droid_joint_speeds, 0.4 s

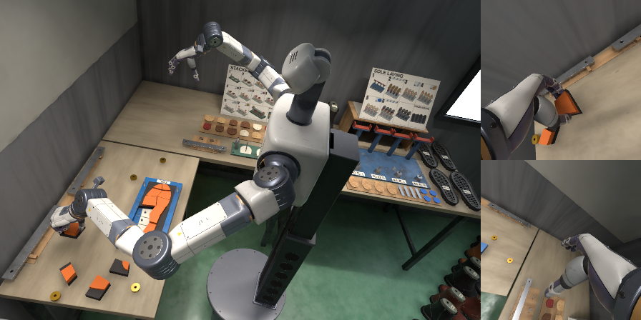R joints 73 62 -43 112 -112 95 -141, 538 -317 432, 0 0 -100, 100 0 0, 96, tips 15 -12 123, 21 106 124, 4 106 125, -13 107 122, -28 104 102. L joints 61 43 -76 73 42 -52 53, 692 313 104, 1 0 -100, -98 -19 -1, 41, tips 15 -18 124, 24 -75 125, 6 -72 125, -10 -42 56, -22 -41 51. Torso joints 811. Camera 127 777 1066, 6 -73 -68, -96 -24 16

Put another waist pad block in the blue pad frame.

[0.00, 0.00, 0.00, 0.00, 0.00, 0.00, 0.00, 0.00, 0.000, 0.000, 0.000, 0.000, 0.000, 0.000, 0.000, 0.000, 0.000, 0.000, 0.000, 0.000, 0.000, 0.000, 0.000, -0.08, 0.06, -0.07, 0.62, -0.30, -0.33, 0.46, 0.73, 0.000, 0.000, 0.000, 0.000, 0.000, 0.000, 0.000, 0.000, 0.000, 0.000, 0.000, 0.000, 0.000, 0.000, 0.000, 0.001]
